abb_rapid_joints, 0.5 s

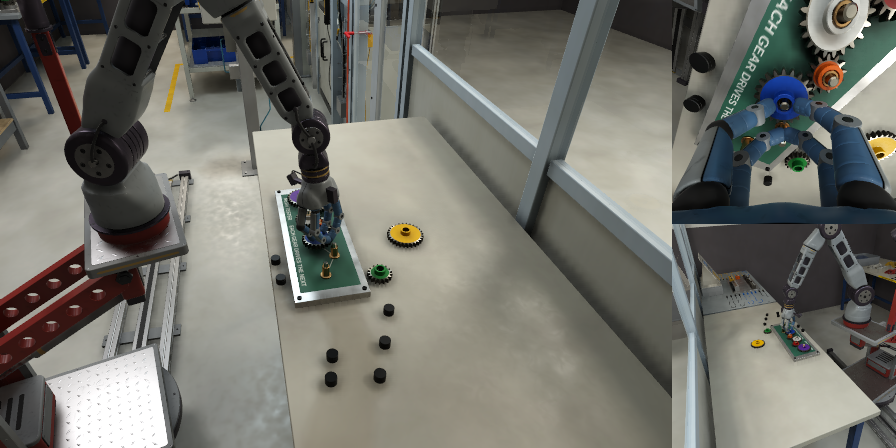R joints 27 26 128 -10 22 -42, 661 -218 905, 5 -10 -99, 91 41 0, 17, tips 19 -16 146, 18 17 146, -18 4 142, -18 -5 142. Torso joints 430. Base. Camera 358 -970 1548, 33 73 -60, 91 -41 0
MoveAbsJ [27.3,25.9,127.8,-9.9,21.8,-42.2], vmax, fine, tool0;
g_MoveTo 17.0;
Set_thumb [18.9,-15.6,145.6];
Set_index [18.4,17.4,145.9];
Set_middle [-18.4,4.4,142.3];
Set_ring [-18.4,-4.6,142.0];
Set_torso [430.0];
Set_base [0.0,0.0,0.0];

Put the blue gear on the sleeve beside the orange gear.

MoveAbsJ [27.3,26.7,127.8,-10.2,21.0,-42.0], vmax, fine, tool0;
g_MoveTo 2.3;
Set_thumb [18.7,19.0,124.3];
Set_index [18.4,-30.8,111.4];
Set_middle [-18.4,-32.0,112.8];
Set_ring [-18.4,31.6,113.5];
Set_base [0.1,0.2,0.0];
